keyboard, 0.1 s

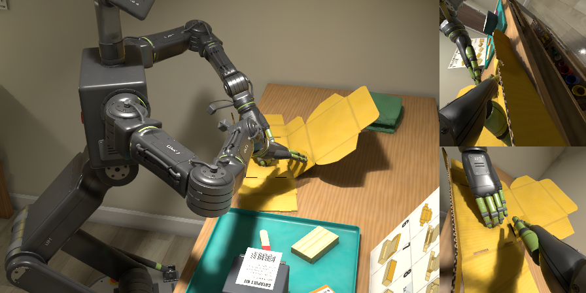R 130 860 1309, 7 100 6, 75 -9 66, 28, tips 55 104 75, 27 141 100, 5 152 104, -18 145 97, -40 124 84. L 119 891 1486, 45 89 3, -6 0 100, 96, tips 15 36 106, 21 -130 107, 4 -130 108, -13 -130 105, -30 -124 85. Base. Camera 1732, -1 50 86, 100 2 0

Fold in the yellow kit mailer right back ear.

R> s3 q1 x1
